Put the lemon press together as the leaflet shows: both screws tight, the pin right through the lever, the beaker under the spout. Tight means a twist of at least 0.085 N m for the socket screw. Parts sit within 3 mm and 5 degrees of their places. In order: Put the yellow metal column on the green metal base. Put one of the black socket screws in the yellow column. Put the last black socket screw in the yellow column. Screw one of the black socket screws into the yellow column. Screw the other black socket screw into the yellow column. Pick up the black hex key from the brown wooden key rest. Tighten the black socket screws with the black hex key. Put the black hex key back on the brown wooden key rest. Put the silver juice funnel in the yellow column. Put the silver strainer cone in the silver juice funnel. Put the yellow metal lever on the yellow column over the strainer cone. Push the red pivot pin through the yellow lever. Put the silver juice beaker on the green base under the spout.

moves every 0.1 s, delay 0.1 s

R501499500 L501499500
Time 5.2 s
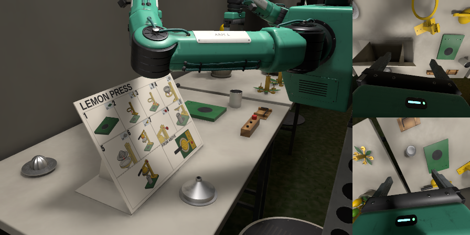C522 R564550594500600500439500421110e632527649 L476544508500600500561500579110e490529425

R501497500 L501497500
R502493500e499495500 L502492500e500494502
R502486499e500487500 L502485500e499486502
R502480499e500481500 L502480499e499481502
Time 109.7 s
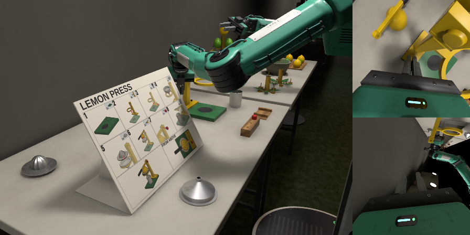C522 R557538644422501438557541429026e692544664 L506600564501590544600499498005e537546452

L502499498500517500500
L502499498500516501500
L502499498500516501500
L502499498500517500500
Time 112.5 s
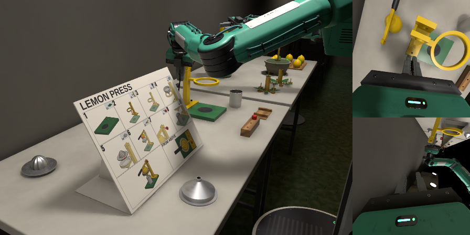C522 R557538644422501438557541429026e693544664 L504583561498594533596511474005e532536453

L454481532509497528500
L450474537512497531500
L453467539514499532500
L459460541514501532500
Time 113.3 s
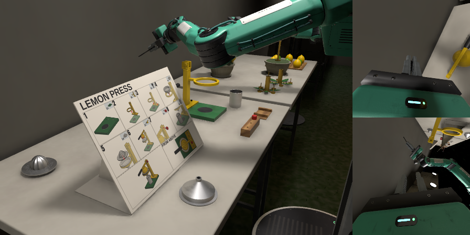C522 R557538644422501438557541429026e693544664 L470554596433543560548587490005e531534471

L512450549510518534500e507507526
L523457548507520532500
L534466548503522531500
L543477546500524529500
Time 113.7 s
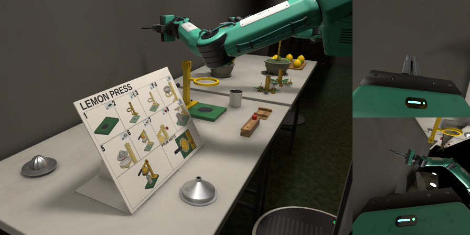C522 R557538644422501438557541429026e693544664 L476534618441503581499600495005e533536482

L550490542496526527500
L554503538491528526500
L553517531487527523500
L553530526483527521500
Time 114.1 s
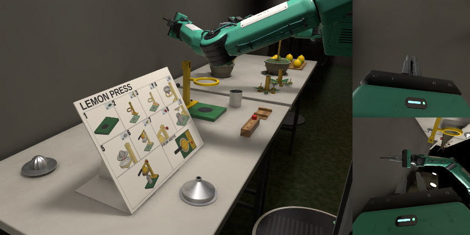C522 R557538644422501438557541429026e693544664 L497532637478495597457590495005e536538492

L549540518479526519500
L542547510476524518500
L534554500472522516500
L526558490469519514500
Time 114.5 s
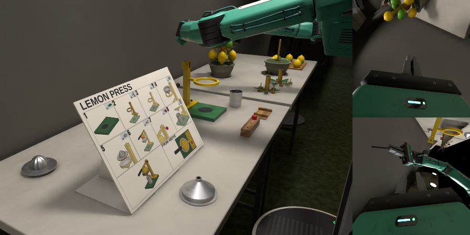C522 R557538644422501438557541429026e693544664 L519555644515532594429569488005e534520504

L518558479467516513500
L511556471466513512500
L502551463465509511500
L497545457464507510500
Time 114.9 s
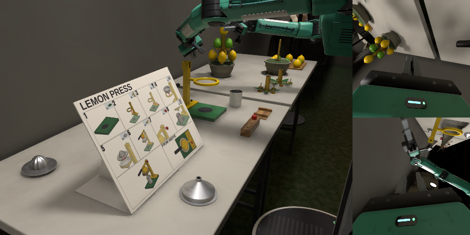C522 R557538644422501438557541429026e693544664 L524577635523571567416549476005e535509512

L493537451463504509500
L490529447462501509500e518497526
L489518443462499508500e516506519
L490510439463497506500e512515514
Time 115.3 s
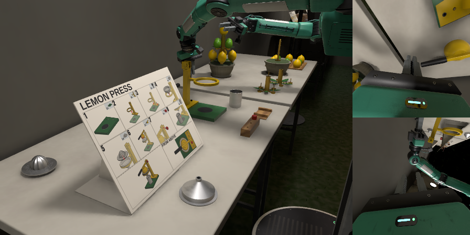C522 R557538644422501438557541429026e693544664 L519593614513598517410519461005e541502522

L496503441466494501500e511517511
L504499448471493496500e510519508
L509495460479494493500
L512496471486494491500
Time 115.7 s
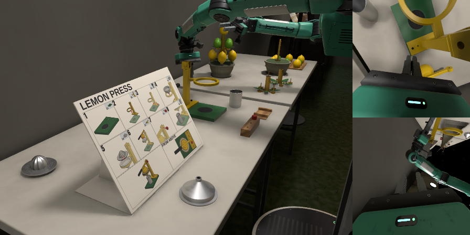C522 R557538644422501438557541429026e692544664 L518594590514595472414498449005e544506525

L510502482492496493500
L506508491
L504507496499500498500
hold
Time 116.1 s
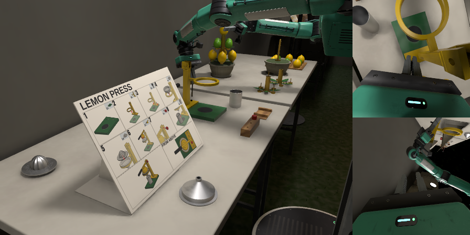C522 R557538644422501438557541429026e693544664 L520595584523590463416499446005e544510525

hold
hold
L501499498
L499501499501499500500
L498503499501498500500
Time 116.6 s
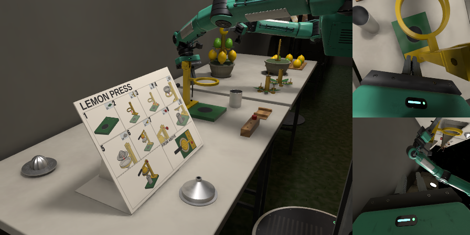C522 R557538644422501438557541429026e693544664 L521596584524590463416500446005e545511526

L499503499
L501503498
L502503498
L501503498
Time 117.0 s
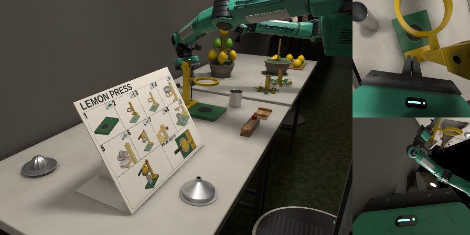C522 R557538644422501438557541429026e693544664 L520597585524590464417500444005e546513526

L501503498
L501504498
L500504498
L501498498
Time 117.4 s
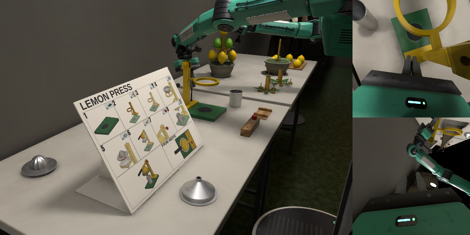C522 R557538644422501438557541429026e693544664 L520599585525590464417500444005e547515527

hold
hold
hold
hold
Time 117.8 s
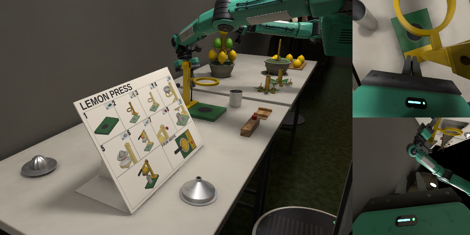C522 R557538644422501438557541429026e692544664 L520599585524590464417500444005e547515527

hold
hold
L501498497500501500500
L501499497
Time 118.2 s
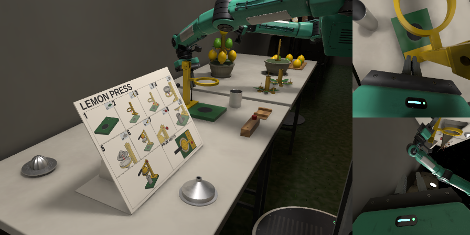C522 R557538644422501438557541429026e693544664 L520599585524590464417500444005e547515527

L501500497500501500500
hold
L501500497500502500500
L501500498
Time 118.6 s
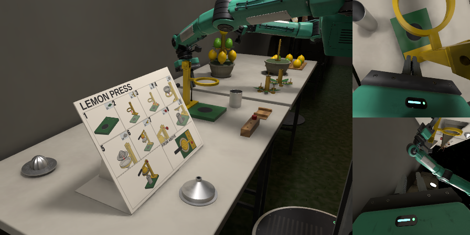C522 R557538644422501438557541429026e693544664 L520599585524590464416500446005e547515527

L502500499500501501500
L501500499500501501500
hold
L500500498501501500500
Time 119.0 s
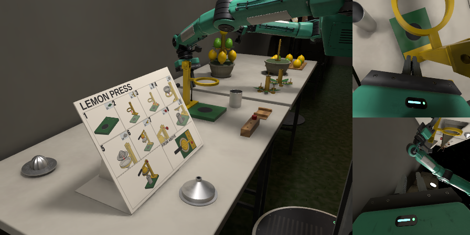C522 R557538644422501438557541429026e692544664 L520599585523590463415500447005e548515528

L499500497
L500501497501501501500
L501501497500503501500
L501501497500508501500
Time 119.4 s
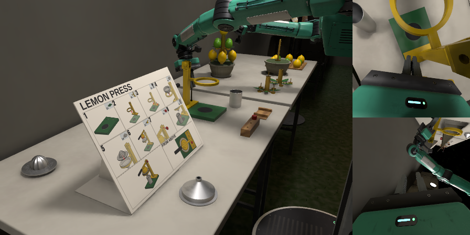C522 R557538644422501438557541429026e692544664 L520599585522590463414500449005e547515527

L500502498500514500500
L500502498500517500500
L500502498500517500500e504505503
L499499498500517500500
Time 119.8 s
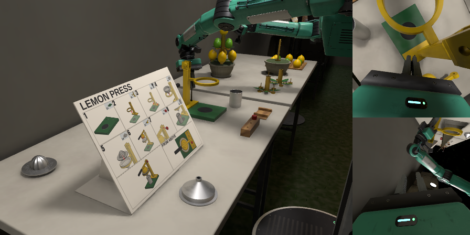C522 R557538644422501438557541429026e692544664 L519600585514590459405500468005e548514528

L499499498500517500500
L499499498500517501500
L499499498500517501500
L501499498500496500500
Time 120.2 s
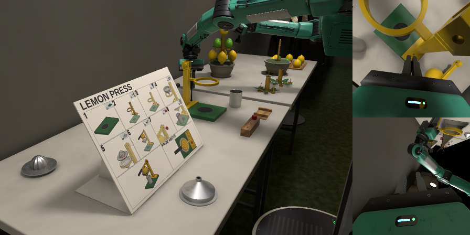C522 R557538644422501438557541429026e692544664 L519600585503590457400500492005e547513528

hold
hold
hold
hold
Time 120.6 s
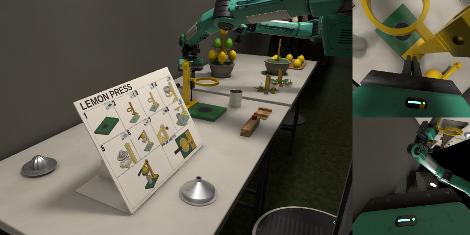C522 R557538644422501438557541429026e692544664 L519600585507590457401500486005e547513528

L501499498500505500500
L500499498500510500500
L500499498500507500500
hold
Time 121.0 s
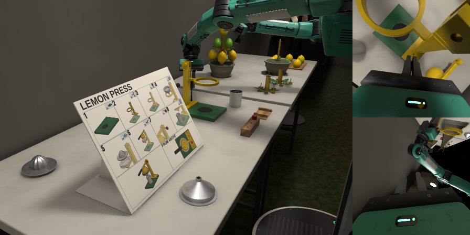C522 R557538644422501438557541429026e693544664 L519600585503590456400500494005e547513528

hold
R503503491497496498500 L501499498500493500500
R506508483494491494503 L501498498500486500500
R509514476490485489500 L501496498501489500500
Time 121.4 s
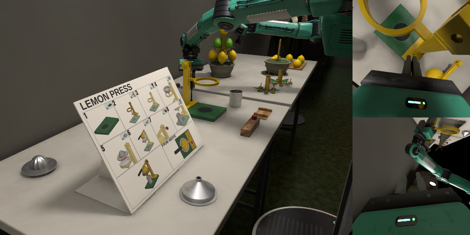C522 R558539642425501434561537430026e692544664 L519600585506590457401501487005e547513528

R513519469486480485495 L501493498
R517523462485476481500 L501491498
R520526458486475478500 L502490498
R520527455488475476500 L502484498
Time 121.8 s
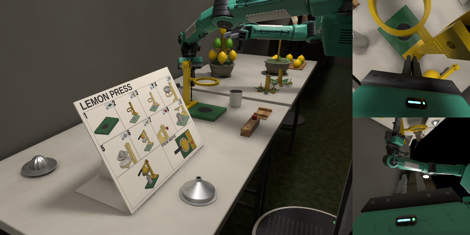C522 R565550626453501412588501453024e684546664 L519597585509590458402501480005e546511527

R519527453489474474500 L504477497500502499500
R517525453492474473500 L507471495503508496500
R516522453495476474500 L512469491506515492500
R514517453498480478500 L518469489509523489500
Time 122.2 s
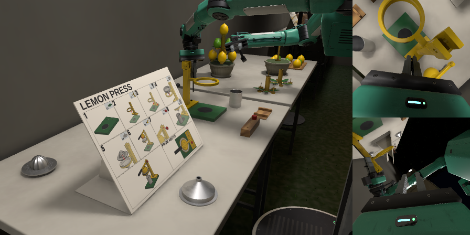C522 R572560608485501401592464486024e675549663 L521587584509591460401505489005e542505523

R510511456500485484500 L525473490510529488500
R507505464500491491500 L530475492511531488500
R504500475500497497500e493509493 L533477493511531488500
R502499487 L536479495512532489500
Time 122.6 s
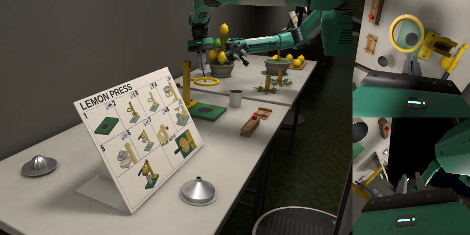C522 R576565591505500400584445504024e665552660 L532576580509595471408519533005e533493510

L539481497512533490500e492491480
L541483497512532491500e494494485
L543485498513532492500e495496487
L543486499513533494500
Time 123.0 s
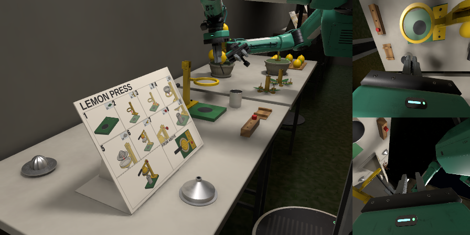C522 R576565590505500400584445504024e665554659 L549568579511598484438520576005e529488500

R501499498 L543487501513533496500
L539489502512529497500
L533491503510525497500
L525493503508519498500
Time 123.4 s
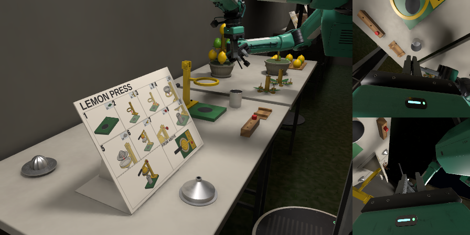C522 R576565590505500400584446504024e665554659 L567563581512599497481505598005e528487497

L517495502505512499500
L509497501503505500500
L503499500501501500500
hold
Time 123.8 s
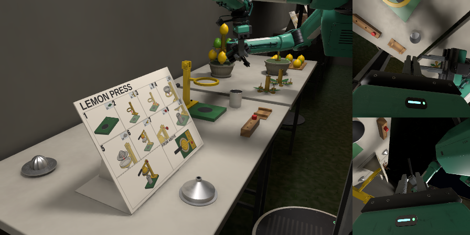C522 R576565590504500400584445503024e665554659 L573562582513599502496498600005e528488498

L500499498
hold
hold
R501500493
R502501488500499499500
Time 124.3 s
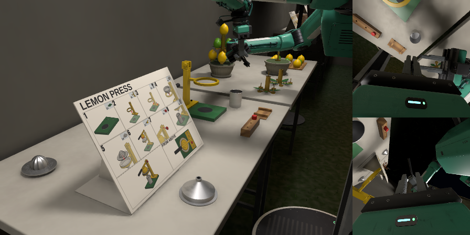C522 R576565590504500400584445503024e665554659 L573562582513599502496499600005e528488498

R502501484
R502500483
R502500485
R501499489
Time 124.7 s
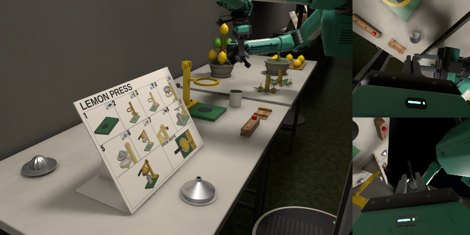C522 R577565584505500400583445504024e665555658 L573562582513599502496499600005e528488498

R501499494
hold
hold
R501499499501500500476
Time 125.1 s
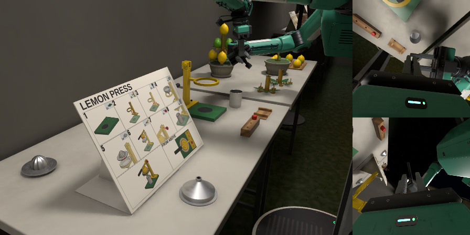C522 R577565581505500400583445504024e664556658 L573562582513599502496499600005e528488498

hold
hold
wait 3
L500499499500500500521
hold
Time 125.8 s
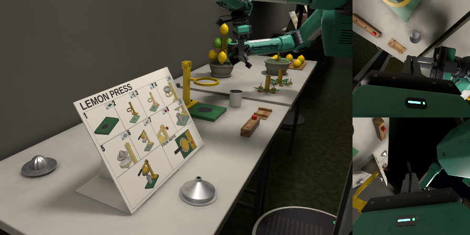C522 R577565581505501400583445504005e665556658 L573562582513599502496499600005e528488498

hold
hold
L501494498
L500485498
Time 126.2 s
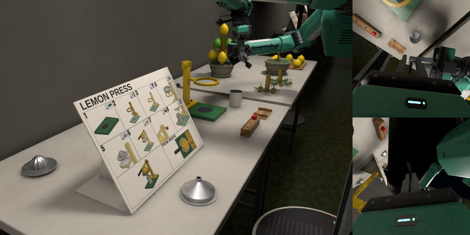C522 R577565581505501400583445504005e665556658 L572561582513599502496499600026e528488498

R501502496501500504500 L497480498
R503508493504499509500 L496479496
R505513490508498517500 L492484488
R507517488513496526500 L486490476
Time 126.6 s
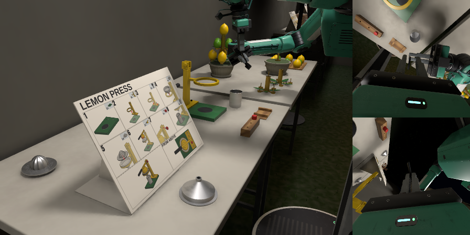C522 R578568580506505400588453503005e665556657 L571553581513599502496499600026e528484494

R508519487515493531500 L479494463e490494461
R510518488515491532500 L474497453
R511518488515488532500 L471498449
R511519489515485532500 L470497448
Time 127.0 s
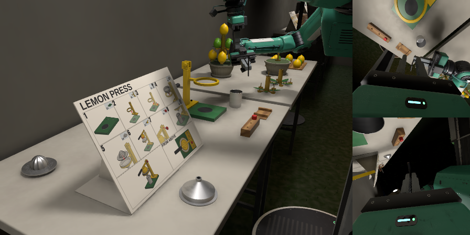C522 R581575576509526404599491507005e665556657 L563551567513599502496498600026e524482479

R510519489514483532500 L470496447
R511520489513481530500 L470497446e503498441
R512520488513479529500 L470496444
R511518488513478528500 L471495444
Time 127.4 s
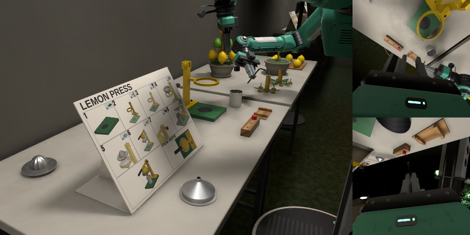C522 R586584571513551415588534534005e663557657 L549550544513599502496498600026e524482453

R511518488513476527500 L470495445
R512519489512474526500 L468495447e517501447
R511519491512473524500 L468495448
R510517492512473522500 L470495450
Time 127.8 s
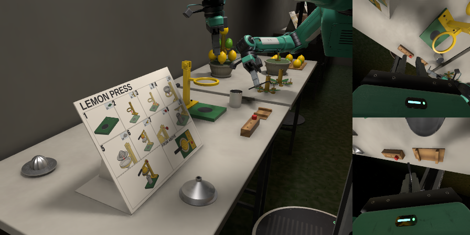C522 R590593566516571432549554568005e659558656 L536549520513599502496498600026e530483426

R510517491512471522500 L471496449
R510516491512470520500 L472495451
R510515493512469518500 L477495460e518502472
R510514494512468517500 L484496471e513500481
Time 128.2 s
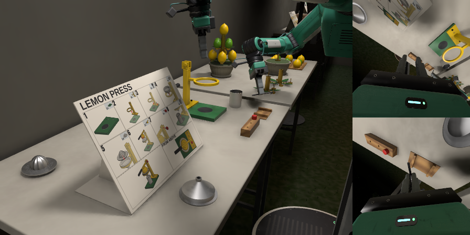C522 R594601562515587453496548588005e652558654 L523547498513599502496498600026e541486407

R509513495513468516500 L492497484e507500490
R509512496513468514500 L498498494
R508511496514468512500
R507510496515468510500
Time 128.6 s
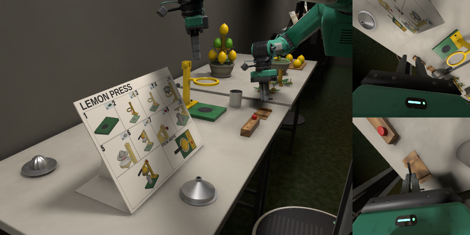C522 R598607560509597477444524579005e643558650 L518546489513599502496498600026e545486401

R506510497513472508500
R506509497510480505500
R505511498507488503500
R503515499503495502500
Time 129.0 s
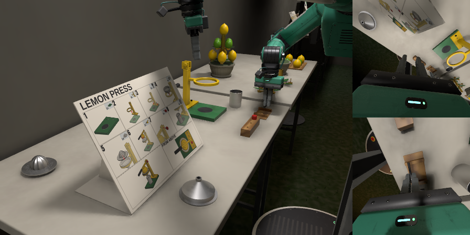C522 R600612558501600500413501550005e632559644 L518546489513599502496499600026e545486401

R502514500
hold
hold
hold
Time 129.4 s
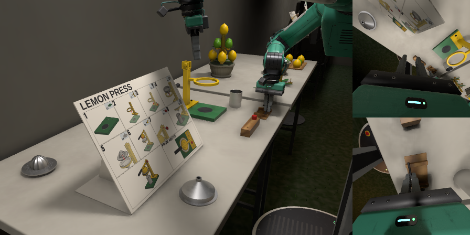C522 R601617558500600502412499548005e633560644 L518546489513599502496499600026e545486401

hold
R501500501
R501500502 L502499502
hold
R501499502
